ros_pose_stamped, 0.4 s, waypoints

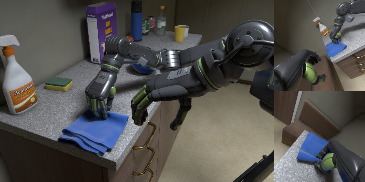R 592 -239 41, 2 0 -100, 77 64 2, 4, tips 13 31 125, 19 50 125, 4 51 126, -13 47 122, -28 49 109. L 530 13 178, 12 -12 -99, -76 63 -17, 49, tips 14 -15 124, 21 -79 125, 3 -79 125, -12 -80 122, -28 -82 109. Camera 709 340 453, -32 -81 -49, -93 36 0
right_pose: {position: {x: 0.5921, y: -0.2387, z: 0.0406}, orientation: {x: 0.423, y: 0.906, z: 0.007, w: 0.010}}
right_gripper: {position: 0.0039}
right_thumb: {thumb_x: 0.0130, thumb_y: 0.0314, thumb_z: 0.1251}
right_index: {index_x: 0.0187, index_y: 0.0498, index_z: 0.1253}
right_middle: {middle_x: 0.0038, middle_y: 0.0509, middle_z: 0.1261}
right_ring: {ring_x: -0.0126, ring_y: 0.0474, ring_z: 0.1221}
right_little: {little_x: -0.0278, little_y: 0.0493, little_z: 0.1094}
left_pose: {position: {x: 0.5304, y: 0.0132, z: 0.1784}, orientation: {x: -0.421, y: 0.903, z: -0.079, w: 0.032}}
left_gripper: {position: 0.0494}
left_thumb: {thumb_x: 0.0144, thumb_y: -0.0147, thumb_z: 0.1244}
left_index: {index_x: 0.0209, index_y: -0.0792, index_z: 0.1252}
left_middle: {middle_x: 0.0035, middle_y: -0.0791, middle_z: 0.1250}
left_ring: {ring_x: -0.0125, ring_y: -0.0798, ring_z: 0.1216}
left_little: {little_x: -0.0278, little_y: -0.0818, little_z: 0.1093}

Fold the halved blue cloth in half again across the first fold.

right_pose: {position: {x: 0.5480, y: -0.2857, z: 0.0384}, orientation: {x: 0.431, y: 0.901, z: -0.040, w: -0.014}}
right_gripper: {position: 0.0000}
right_thumb: {thumb_x: 0.0171, thumb_y: 0.0577, thumb_z: 0.1160}
right_index: {index_x: 0.0192, index_y: 0.0354, index_z: 0.1195}
right_middle: {middle_x: 0.0044, middle_y: 0.0435, middle_z: 0.1226}
right_ring: {ring_x: -0.0126, ring_y: 0.0472, ring_z: 0.1220}
right_little: {little_x: -0.0277, little_y: 0.0496, little_z: 0.1094}
left_pose: {position: {x: 0.5306, y: 0.0134, z: 0.1782}, orientation: {x: -0.421, y: 0.903, z: -0.079, w: 0.032}}
left_gripper: {position: 0.0496}
left_thumb: {thumb_x: 0.0146, thumb_y: -0.0153, thumb_z: 0.1244}
left_index: {index_x: 0.0209, index_y: -0.0788, index_z: 0.1252}
left_middle: {middle_x: 0.0035, middle_y: -0.0786, middle_z: 0.1250}
left_ring: {ring_x: -0.0125, ring_y: -0.0800, ring_z: 0.1216}
left_little: {little_x: -0.0277, little_y: -0.0814, little_z: 0.1093}
